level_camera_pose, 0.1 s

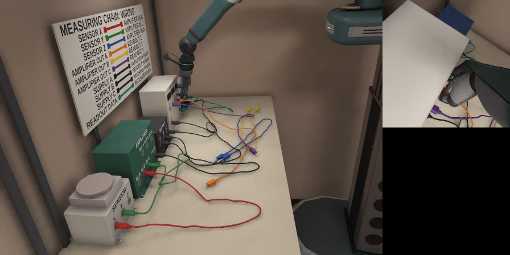R -97 451 1227, -33 79 -52, 18 60 78, 17, tips 12 32 123, 23 64 125, 4 65 124. Base. Camera 567, -4 44 90, 100 9 0
R476613557467579448518560578017t500500500i500500500m500500500 B500500500

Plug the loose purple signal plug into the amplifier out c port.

R476612557467579448518559578021t502497500m501500500
